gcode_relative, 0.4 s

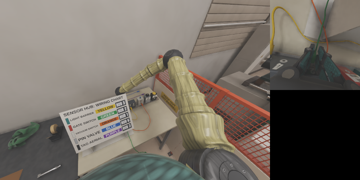R 671 -132 926, -22 15 -96, 1 99 15, 14. Base. Camera 125 -36 1677, 69 -32 -65, -42 -91 0

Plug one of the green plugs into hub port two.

G91 G1 X-7.3 Y0.6 Z-1.1 A-0.1 B0.6 C0.5 S0.3
